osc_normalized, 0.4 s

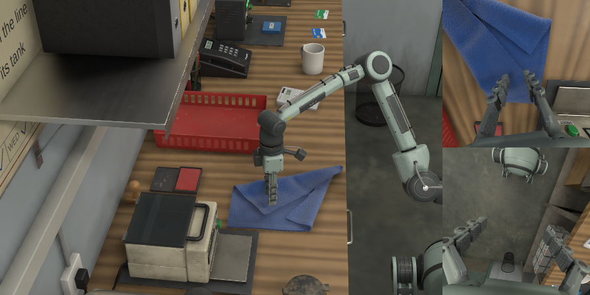R 481 29 242, 0 0 -100, 0 100 0, 116. L 22 627 67, 1 -1 -100, -97 -26 0, 33. Camera -1293 550 1256, 78 13 -61, 14 -99 -3

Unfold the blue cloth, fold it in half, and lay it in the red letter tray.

[0.000, 0.000, 0.000, 0.000, 0.000, 0.000, -1.00, -0.076, 0.074, -0.009, 0.008, -0.007, -0.175, 0.43]
